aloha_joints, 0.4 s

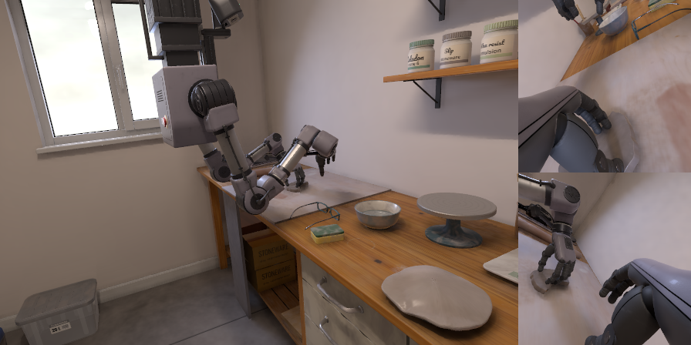R joints 8 3 123 49 -84 -37, 496 -122 161, 26 36 -90, 52 73 44, 55, tips 15 12 124, 24 82 125, 5 82 125, -14 82 122, -35 82 109. L joints 14 -10 101 23 -95 -56, 496 118 37, 2 -2 -100, -46 89 -2, 43, tips 17 -17 124, 23 -73 125, 5 -76 124, -13 -73 122, -34 -74 110. Torso joints 676. Base. Camera -253 -1138 468, 40 88 -24, 90 -43 -9
[0.246, -0.175, 1.765, 0.409, -1.661, -0.974, 0.45, 0.017, -0.017, 0.124, 0.023, -0.073, 0.125, 0.005, -0.076, 0.124, -0.013, -0.073, 0.122, -0.034, -0.074, 0.110, 0.146, 0.053, 2.145, 0.857, -1.458, -0.640, 0.57, 0.015, 0.012, 0.124, 0.024, 0.082, 0.125, 0.005, 0.082, 0.125, -0.014, 0.082, 0.122, -0.035, 0.082, 0.109, 0.676, 0.000, 0.000, 0.000]

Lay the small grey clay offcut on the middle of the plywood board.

[0.234, -0.165, 1.742, 0.418, -1.637, -0.986, 0.25, 0.016, -0.030, 0.123, 0.023, -0.068, 0.125, 0.005, -0.072, 0.124, -0.013, -0.069, 0.122, -0.033, -0.070, 0.110, 0.145, 0.054, 2.150, 0.858, -1.461, -0.635, 0.57, 0.015, 0.012, 0.124, 0.024, 0.082, 0.125, 0.005, 0.082, 0.125, -0.014, 0.082, 0.122, -0.035, 0.082, 0.109, 0.675, 0.000, 0.000, 0.000]
